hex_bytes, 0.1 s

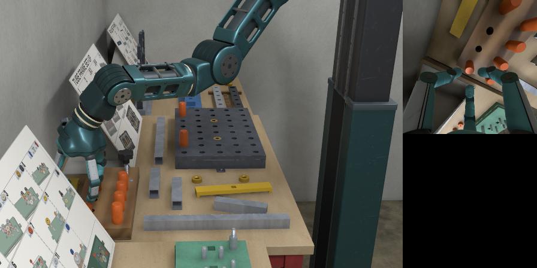R -237 530 990, 0 100 0, 100 0 5, 38, tips 0 -27 152, 23 13 152, -24 14 152. Base. Camera 599, 0 37 93, 100 -1 0

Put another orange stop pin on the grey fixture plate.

8097F8877800800800BEB800800800800800800800800800800800800
